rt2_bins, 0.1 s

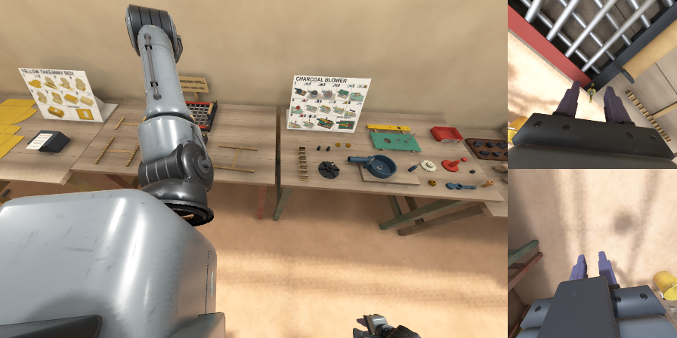R 554 -130 771, 0 -1 -100, 0 -100 1, 24. L -99 567 876, 0 0 -100, 91 41 0, 44. Base. Head 85 58. Camera 166 69 1608, 5 53 -85, 100 -9 0

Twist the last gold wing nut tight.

0 128 128 128 128 128 128 190 128 128 128 128 128 127 244 128 128 128 128 128
